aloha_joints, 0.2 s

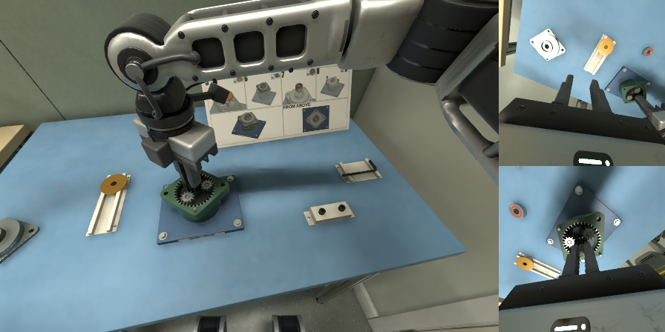R joints 103 -4 -96 90 -77 83 -56, 345 104 108, 0 0 -100, -53 -85 0, 11. L joints 113 82 -82 116 108 -115 65, 319 365 226, 0 0 -100, 43 -90 0, 33. Torso joints 386. Base. Camera 118 -1 396, 66 0 -75, -1 -100 0
[1.969, 1.423, -1.435, 2.033, 1.884, -2.010, 1.126, 0.30, 1.803, -0.063, -1.674, 1.578, -1.338, 1.451, -0.973, 0.10, 0.386, 0.000, 0.000, 0.000]

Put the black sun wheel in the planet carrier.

[1.969, 1.423, -1.435, 2.033, 1.884, -2.010, 1.126, 0.30, 1.794, -0.064, -1.681, 1.580, -1.347, 1.443, -0.981, 0.01, 0.386, 0.000, 0.000, 0.000]
